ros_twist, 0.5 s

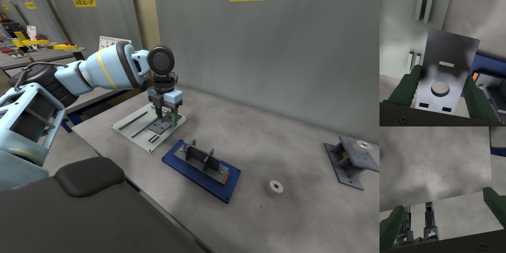R 383 -295 285, 0 0 -100, 0 -100 0, 110. L 461 327 111, -9 -1 -100, 6 -100 0, 58. Base. Head 34 42. Camera 200 47 416, 61 42 -67, 56 -83 0

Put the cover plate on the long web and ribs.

right_twist: {linear: {x: 0.000, y: 0.000, z: 0.000}, angular: {x: 0.00, y: 0.00, z: 0.00}}
right_gripper: {position: 0.110}
left_twist: {linear: {x: -0.024, y: -0.155, z: 0.038}, angular: {x: -0.04, y: -0.07, z: -1.41}}
left_gripper: {position: 0.048}
cmd_vel: {linear: {x: 0.000, y: 0.000}, angular: {z: 0.000}}
head: {pan: 0.00, tilt: 0.00}
